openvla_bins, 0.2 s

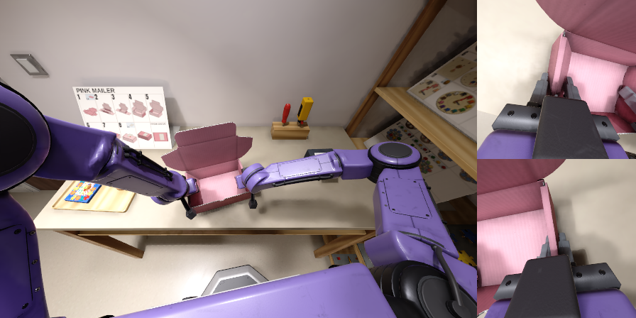R 24 93 693, -15 16 98, 95 -24 18, 13. L -187 127 635, 2 24 97, 94 -34 6, 34. Base. Camera 615, 0 -64 -77

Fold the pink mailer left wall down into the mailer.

128 128 128 128 128 128 11 128 128 128 128 128 128 91 128 128 128
